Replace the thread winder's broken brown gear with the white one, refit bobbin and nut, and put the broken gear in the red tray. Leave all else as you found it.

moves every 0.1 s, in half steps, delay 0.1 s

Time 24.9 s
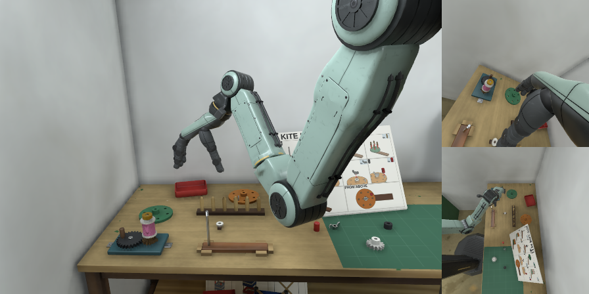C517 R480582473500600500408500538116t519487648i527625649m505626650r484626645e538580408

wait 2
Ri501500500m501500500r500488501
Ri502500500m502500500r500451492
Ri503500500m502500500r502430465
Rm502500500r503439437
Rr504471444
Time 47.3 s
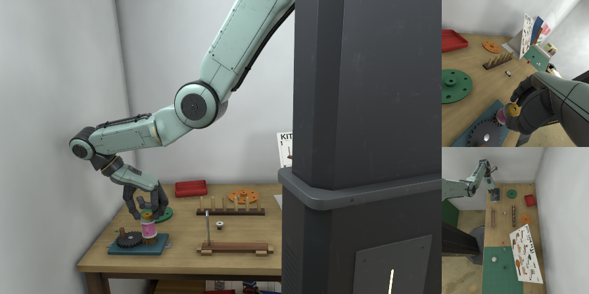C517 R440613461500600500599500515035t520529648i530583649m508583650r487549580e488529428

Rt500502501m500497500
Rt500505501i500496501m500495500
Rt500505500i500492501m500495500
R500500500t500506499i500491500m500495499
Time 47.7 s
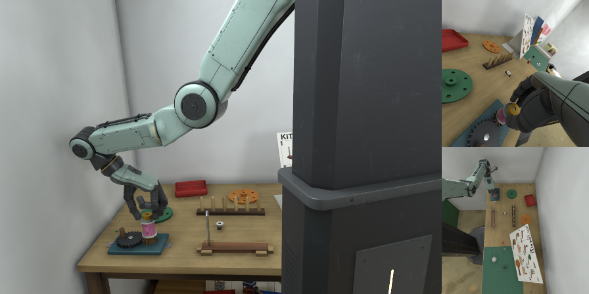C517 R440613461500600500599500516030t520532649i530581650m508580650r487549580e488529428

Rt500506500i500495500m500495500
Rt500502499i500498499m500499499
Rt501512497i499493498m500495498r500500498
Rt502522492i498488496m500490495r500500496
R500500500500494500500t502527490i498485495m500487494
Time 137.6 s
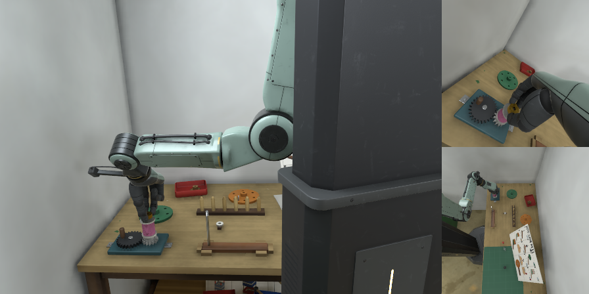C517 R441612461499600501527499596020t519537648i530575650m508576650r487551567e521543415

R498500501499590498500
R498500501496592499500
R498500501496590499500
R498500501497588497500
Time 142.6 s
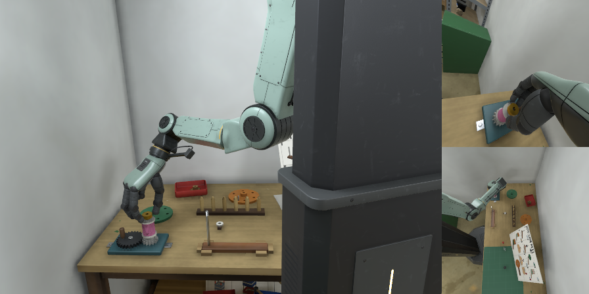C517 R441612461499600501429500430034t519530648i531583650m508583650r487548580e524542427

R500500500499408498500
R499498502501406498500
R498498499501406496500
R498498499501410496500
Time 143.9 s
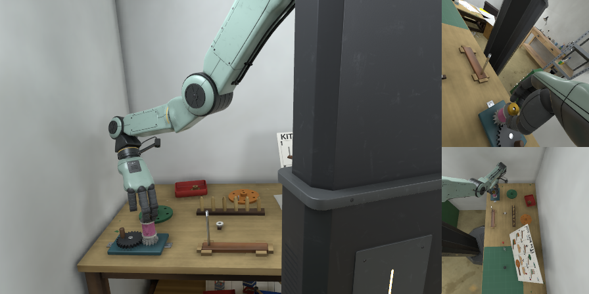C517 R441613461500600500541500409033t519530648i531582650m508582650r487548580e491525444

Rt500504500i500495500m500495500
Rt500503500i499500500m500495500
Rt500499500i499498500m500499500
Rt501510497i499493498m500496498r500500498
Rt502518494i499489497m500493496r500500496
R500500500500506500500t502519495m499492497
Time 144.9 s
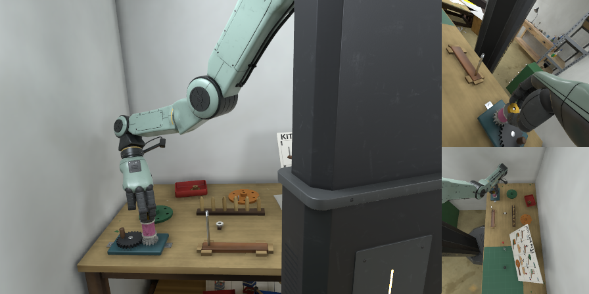C517 R441613461500600500524500403020t518537648i531577650m507576649r487549574e495528444

R502500499501594502500t503519494i498489497m500492497r500501497
R502500499499594502500t504523492i498487496m500490496r500501497
R502500499499594502500t504525491i498486495m500489495r500501497
R501500498501592502500
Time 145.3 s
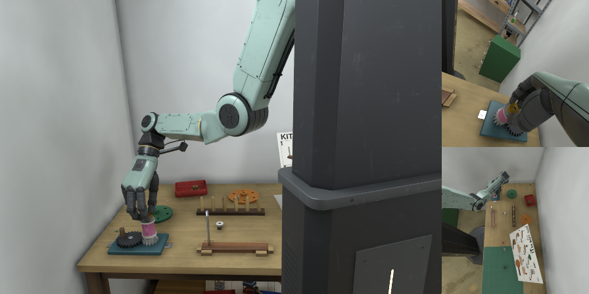C517 R441613461501600500456501410020t518537648i531576650m507576649r487550570e513538436

R501500498501586502500r500501498
R501500498501580502500m500490496r500502499
R501498498502576501500
R501498498502568501500
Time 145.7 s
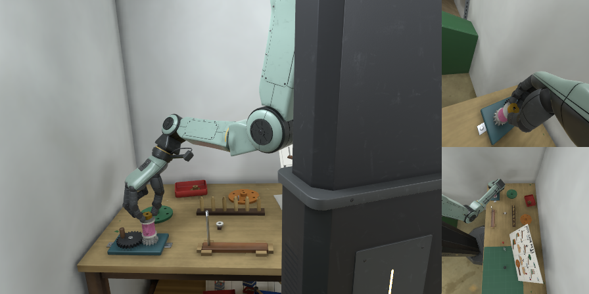C517 R441613461501600500407501464020t518538648i531576650m508576649r487552568e533544419

R501500498501558502500
R501498498501554502500
R498498499502554501500
R498500499502550501500
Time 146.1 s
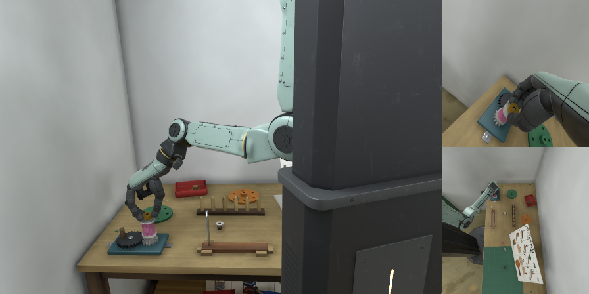C517 R441613461500600499400500509020t518538648i531576650m508576649r487552568e541545412

R498498499502546501500
R498498499502544501500
R498500499502544501500
R498500499502544501500
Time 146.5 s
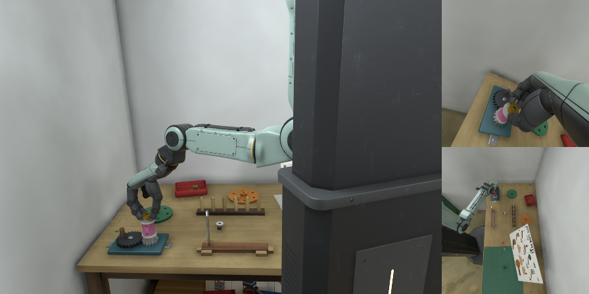C517 R441613461500600499410500543020t518538648i531576650m508576649r487552568e545545409

R498498499501544498500
R498500499501544498500
R498500499502544501500
R498498499502546501500
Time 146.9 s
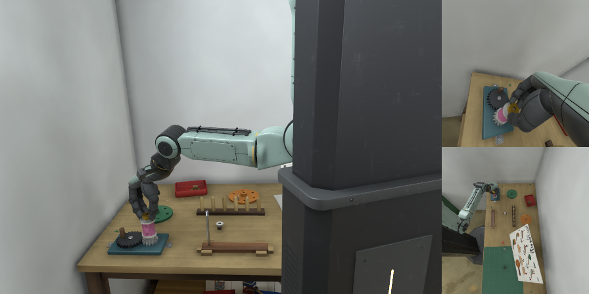C517 R441613461500600500430500571020t518538648i531576650m508576649r487552568e544545410

R498498499500550500500
R498498501500552500500
R498498501501552498500
R498500501501560498500
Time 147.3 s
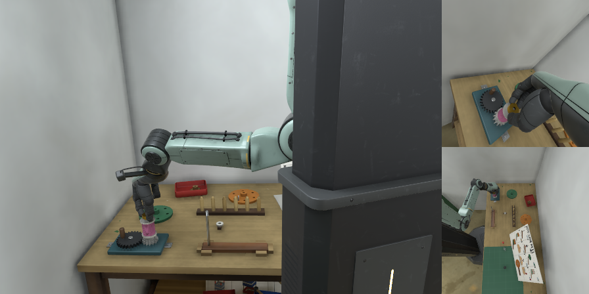C517 R441613461499600500457500590020t518537648i531576650m508575649r487552568e541545411

R498500501501568498500t505525492
R498498501501574498500
R498500501499580498500
R498500501499586498500
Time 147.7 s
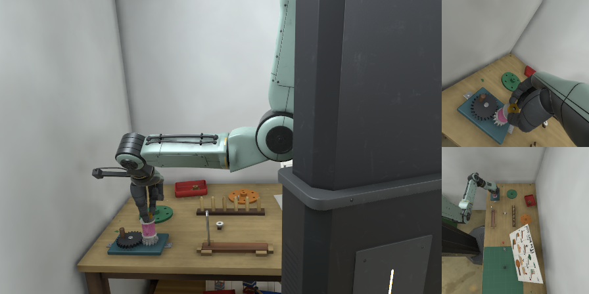C517 R441613460499600500507500600020t519537648i531576650m508575649r487552568e527544414

R498500501499588498500
R497500503499590498500
R499500504499590498500
R499500504499588498500
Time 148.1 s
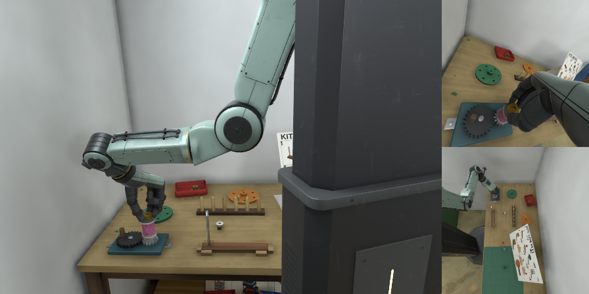C517 R441613461499600500567500574020t519537648i531576650m508575649r487552568e506539418

R499498504499582498500
R499498502499566498500
R501498502498546499500
R501498502498524499500
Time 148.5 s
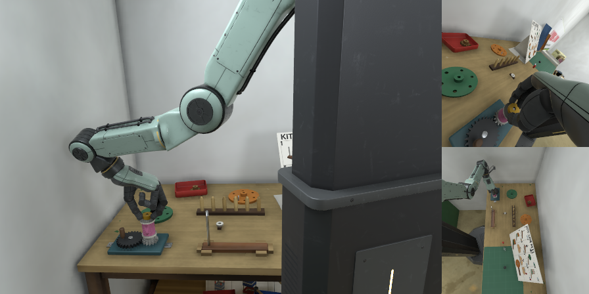C517 R440613461500600501597500523020t518538648i531576650m508575649r487552568e490530426

Rt506525491
hold
hold
Rt503516496i498491498m500494498
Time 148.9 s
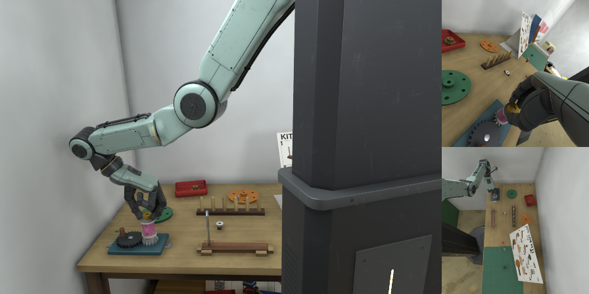C517 R440613461500600501599500512020t519537648i531576650m508575649r487552568e488528428

Rt500503500i500498500m500499500
R501498502498498499500t500499500i500501500m500501500
R499500502
R499502502498494499500t500500499i500501499m500501499
R500502500500486500500t500500499i500501500m500501500
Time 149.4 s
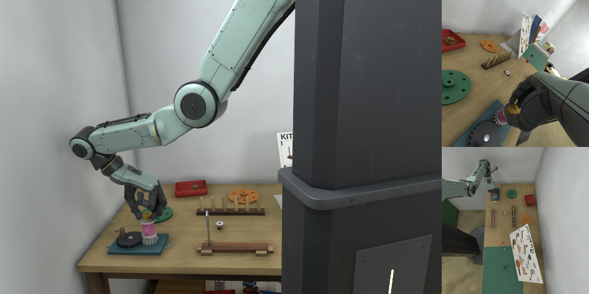C517 R440613461500600501599500513024t519535649i531577650m508577649r487552568e488528428

R500500500500472500500t500497500i500504500m500504500
R500500500500454500500t501494500i500505500m500506500r500498505
R501502498500434500500m500506500r500499506
R503502497500418500500t501497500i499502500r500499506
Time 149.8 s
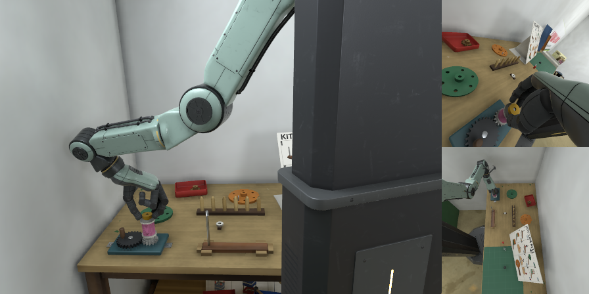C517 R440613461500600500594500534030t519533648i531581650m508581649r487552569e492531425

R502500499500412500500m500500501r500499506
R502500499502410501500r500498505
R502502499502410501500r500498505
R502502499499412502500
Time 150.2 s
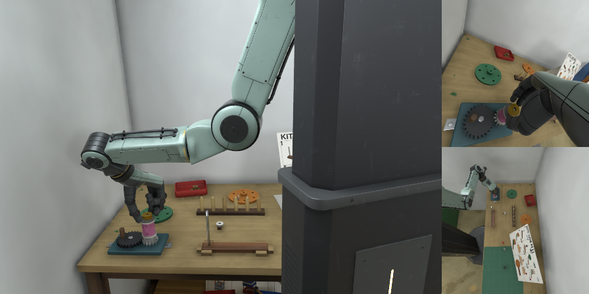C517 R440613461501600500554500584035t519529648i531583650m508584650r487549577e510540417

R502500499499416502500
R502500499501420502500
R502500499501424502500
R502502499501432502500
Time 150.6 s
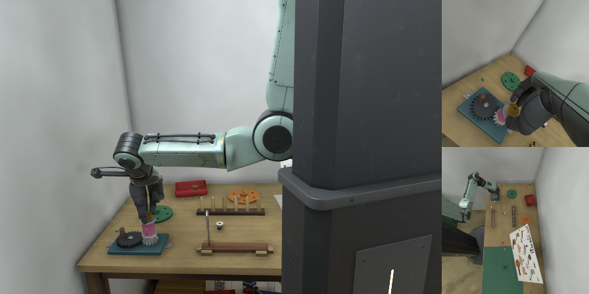C517 R441613461501600500492500600035t519529648i530583650m508583650r487548580e530545413

R502502501499442502500
R502500501499446502500
R502500501499446502500
R501502498499450502500
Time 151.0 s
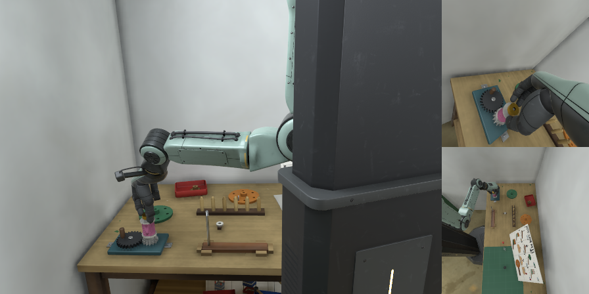C517 R441613461501600500443500582035t519529648i530583650m508583650r487548580e543545411

R500500500499454502500
R502500501499456502500
R502502501500456500500
R500500500500456500500
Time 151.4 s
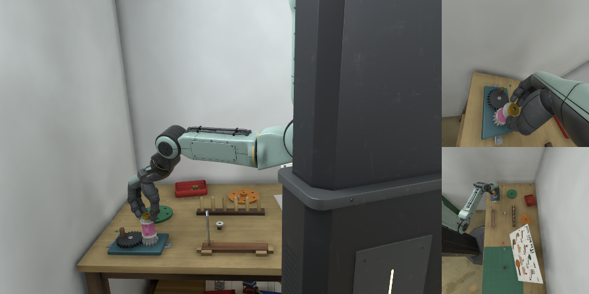C517 R441613461500600500420500560035t519529648i530583650m508583650r487548580e545545409

R499498502499456502500
R501500502498456501500
R502500501498454499500
R500500500500454500500
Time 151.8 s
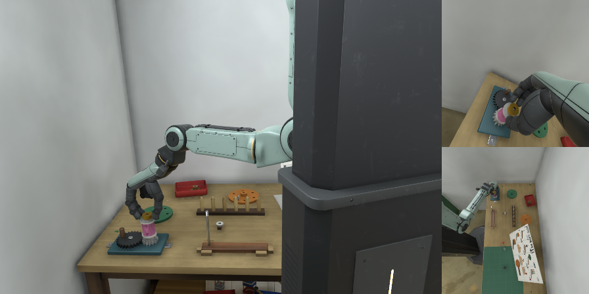C517 R441613461500600500404500529035t519529648i530583650m508583650r487548580e543545410

R499500502500450500500
R501502502500446500500
R499500502500444500500
R500500500499438498500
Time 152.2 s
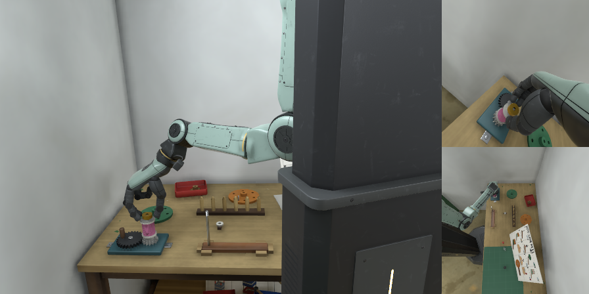C517 R441613461499600501400499491035t519529648i530583650m508583650r487548580e538545415

R499500502499430498500
R499500502499424498500
R499500502501418498500
R499500502501414498500
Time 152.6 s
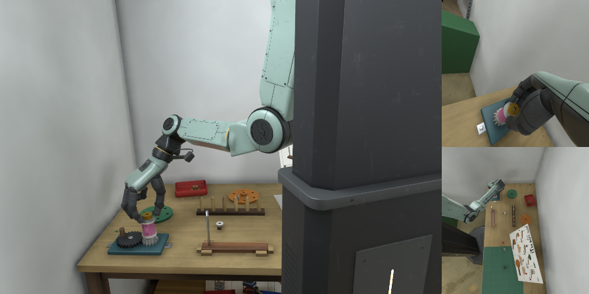C517 R441613461500600501418500442035t519529648i530583650m508583650r487548580e526543425

R499500502499410498500
R499498502499406498500
R498498501499406496500
R498498499501406496500
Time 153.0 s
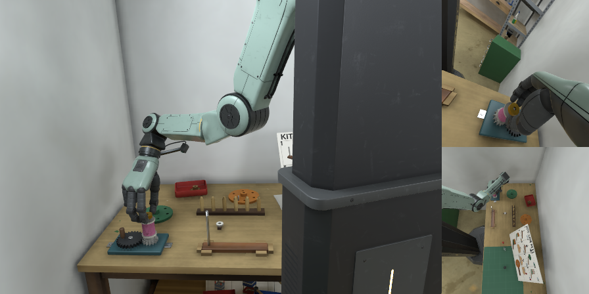C517 R441613461499600500474500403035t519529648i530583650m508583650r487548580e509536439

R498498499501416498500
R500498500501436496500
R502498501501460496500
hold
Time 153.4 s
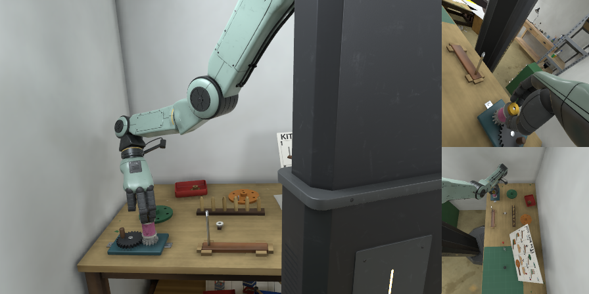C517 R441613461499600500534500406035t519529648i530583650m508583650r487548580e493527444

hold
R500500500
Rt500499500i500501500m500499499
Rt500502500i500497500m500496499
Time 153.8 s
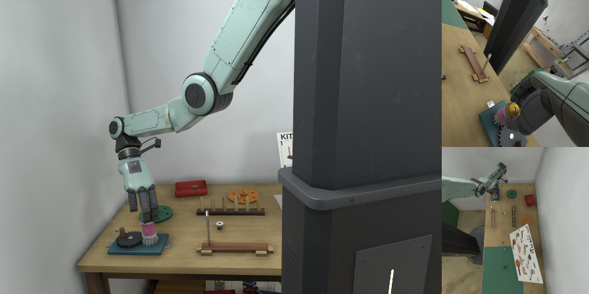C517 R441613461500600500541500409035t519529648i530583650m508583650r487548580e491525444

Rt500506501i500494501m500495500
Rt500510500i500490500
Rt500504500i500495500m500496500
Rt500504500m500501500
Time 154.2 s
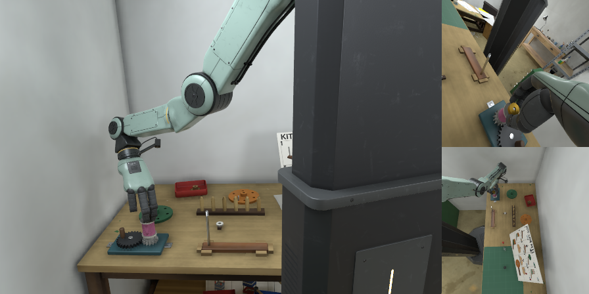C517 R441613461500600500541500409025t520534649i531578650m508579650r487548580e491525444

Rt500505499i500496499m500497499r500500499
Rt502516495i499491497m500492497r500500497
Rt503525491i498486495m499487495r500500496
R500500500500512500500t503526490i498486495m499487494
R501498498500532500500i498486496m499487495r500500497
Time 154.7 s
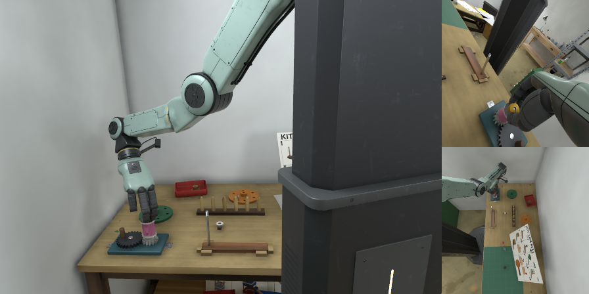C517 R441613461500600500537500407019t520538648i531575650m507577649r487548576e492526444

R501498498502558501500r500500497
R502500499501582502500t503525491r500500497
R502500499499592502500i497486495r500500497
R502500499499594502500r500501497
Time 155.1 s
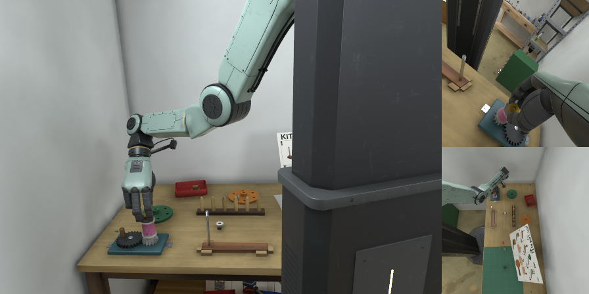C517 R441613461501600500481500402018t519538648i532574650m507576649r487548573e506534440

R501500498499594502500
R501500498501592502500r500501497
R501500498501590502500
R499500498501584502500
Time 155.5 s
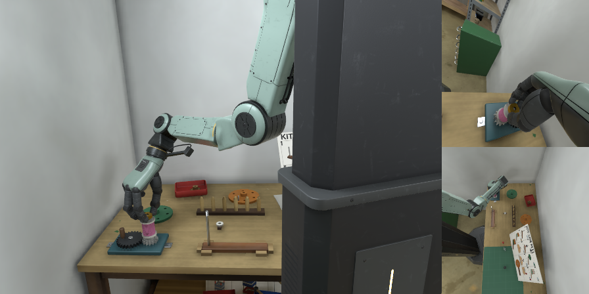C517 R441613461501600500422500438018t519538648i532574650m507576649r487550569e524542427

R499500498502578501500r500502499
R499500498502570501500
R498500499501562502500
R498500499501556502500
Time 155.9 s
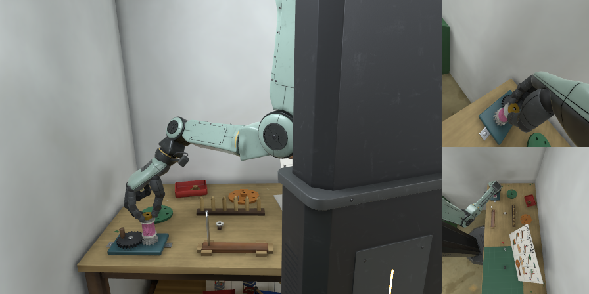C517 R441613461501600499402501482018t519538648i532574650m507576649r487551568e534545418

R498498499502554501500
R498498499502550501500
R498500499502546501500
R498500499502544501500
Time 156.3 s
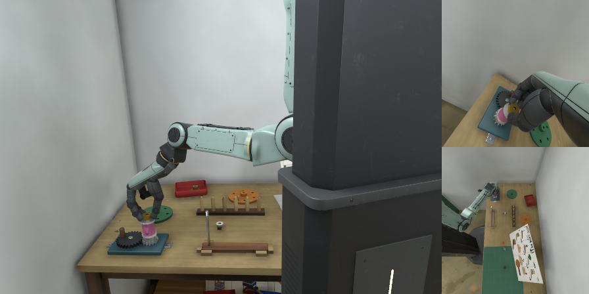C517 R441613461500600499403500522018t518538648i532574650m507576649r487552568e541545411

R498500499502544499500
R498500499502544499500t505526491m501489496r499500499
R500500500500544500500
R500500500500544500500
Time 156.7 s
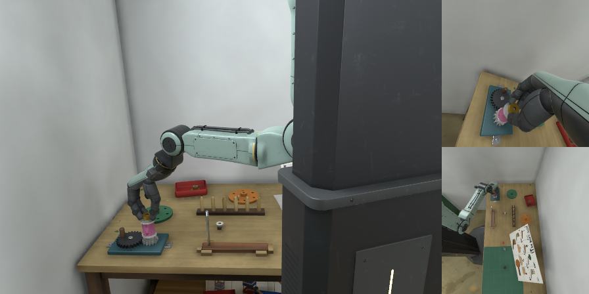C517 R441613461500600500418500557018t519538648i532574650m508576649r486552567e545545409

R498500499500544500500
R498500499500544500500
R498500499502548501500
R498500499501552498500t505525492m499489496
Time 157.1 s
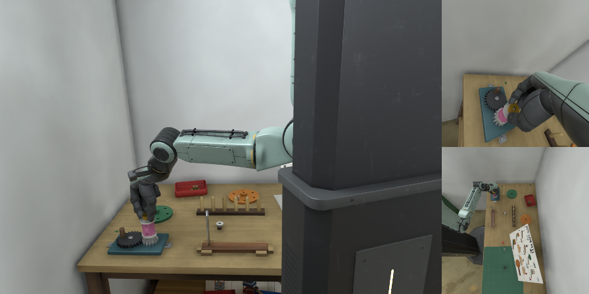C517 R441613460500600500439500579018t519538648i532574650m508576649r486552567e544545410

R498500501501552498500
R498500501501554498500
R498500499500564500500
R498500501498572499500t505523492m501491496
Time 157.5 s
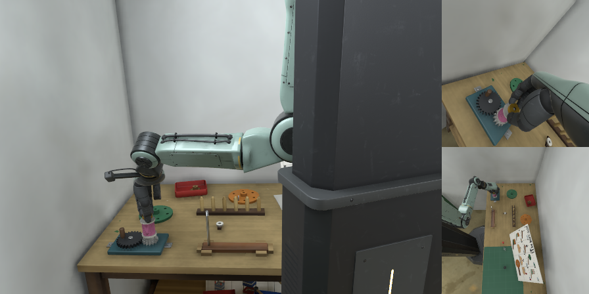C517 R441613460499600501484499599018t519538648i532574650m507575649r486552567e534545413

R498500501499576498500i497487496
R498500501499582498500t505522492i497488496
R498500501499588498500
R499500502499590498500t507523492
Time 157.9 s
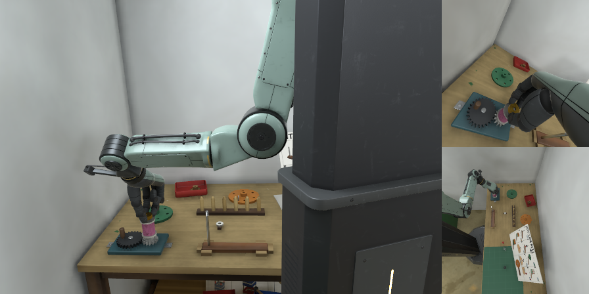C517 R440613461499600500536500593019t517538648i532574650m508577649r486552567e520543415

R499500502499590498500t509524492i497488496m499489496
R502500501499590498500t511525491m499488495
R504500499497590497500
R505500497497578497500t517525491i496489496m499485494
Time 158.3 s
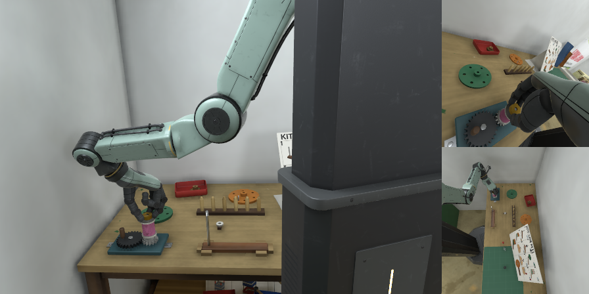C517 R439613461499600502587500550018t512539647i532572649m509579650r486552567e499535421

R508500494496562499500t511525491i497489496m499482493
R509498490496540499500t508524492i497491497m498480493
Rt497516495m498480493
R500498484t492513495i499494498m498485495
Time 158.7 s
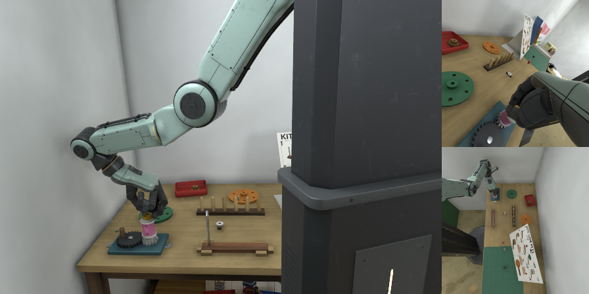C517 R441613463501600501599499513000t530555643i529565647m509576649r486552567e488528428

Rt492503499i500497499m499489496
Rt492498501i501499500m499491497
Rt491492503i501504501m499495498r500500502
Rt490476506i501518503m500508500r501499506
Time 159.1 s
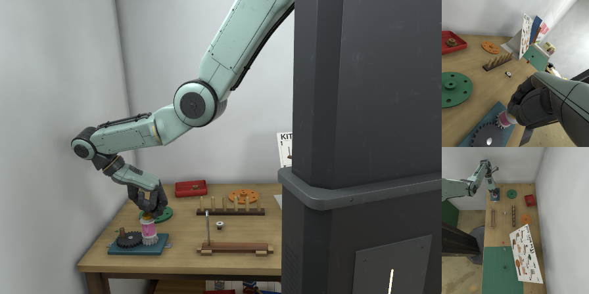C517 R441613463501600501599499513000t531557643i530565648m509576650r486552567e488528428

Rt489461506i501524503m500519500r501498507
Rt488458505i500525501m500520500r500499506
Rt485462502i500518500m500516500r500499506
Rt496486500m500506500r500499506
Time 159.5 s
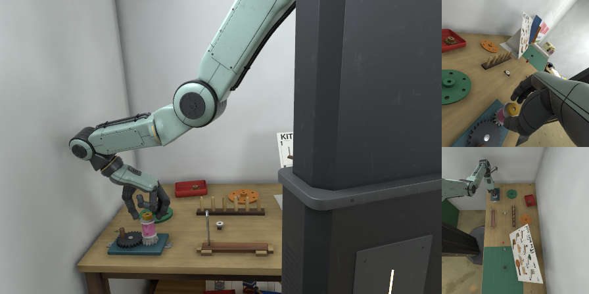C517 R440613460500600501599499513061t520515649i530594650m508596650r486550575e488528428

R501492504500490500500t499498500
R503482505500476500500r500499502
R502476501500460500500t501503500
R501476498500446500500
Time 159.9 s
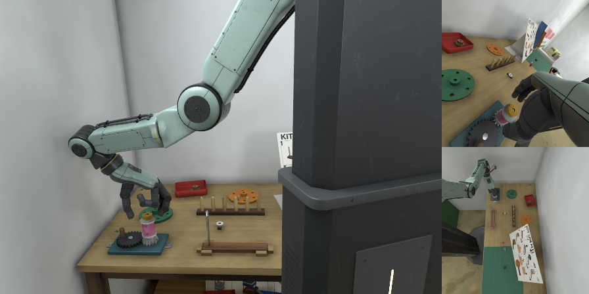C517 R440611461500600500597500526066t519513649i531598650m508598650r487549580e490530426

R501468498500436500500
R501458498500432500500
R501446498500432500500
R502436501500434500500
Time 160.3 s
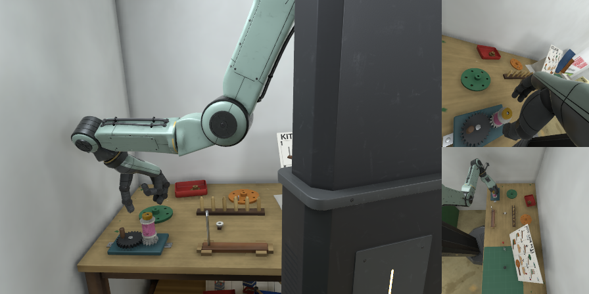C517 R440600461500600500569500572066t519514649i531598650m508598650r487548580e506539418

R500432500502442501500
R500430500502452501500
R500438500500462500500
R500452500500470500500
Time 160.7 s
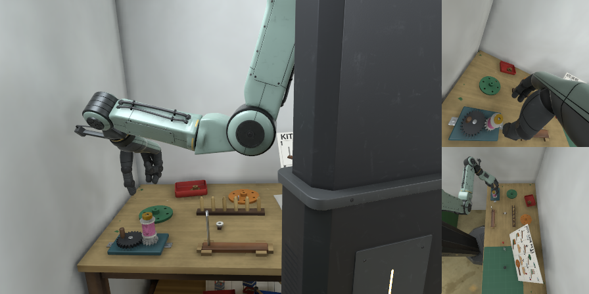C517 R440586461500600500537500593066t519514649i531598650m508598650r487548580e516542416

R500472500502482499500
hold
R500498500
hold
